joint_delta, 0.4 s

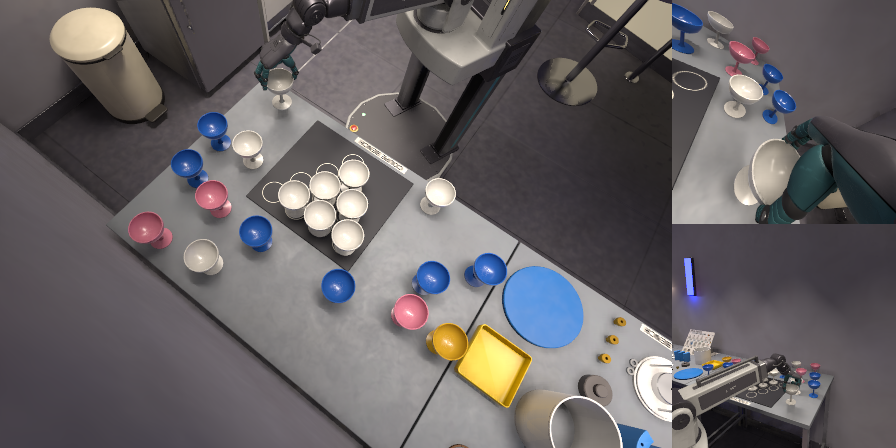R joints 1 99 20 -5 -62 9, 656 -5 148, 0 0 -100, 99 -15 0, 81, tips 15 -3 122, 25 93 122, 6 93 123, -8 29 70, -16 30 61. Torso joints 630. Base. Camera 940 718 981, -22 -27 -94, -85 52 5

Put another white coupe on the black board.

R388504506437481618485t502512500i498490501m500498500r500499494l500501497
